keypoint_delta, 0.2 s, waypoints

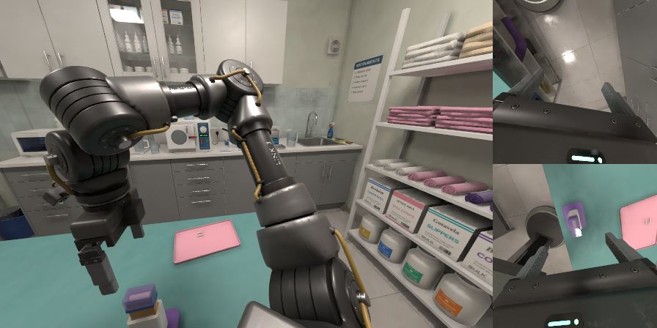R -234 276 240, 0 100 0, -21 0 98, 110. L -548 294 -319, 0 100 0, -44 0 -90, 110. Base. Head -64 20. Camera 557, 0 34 94, 100 0 0

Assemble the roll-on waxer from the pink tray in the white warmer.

done
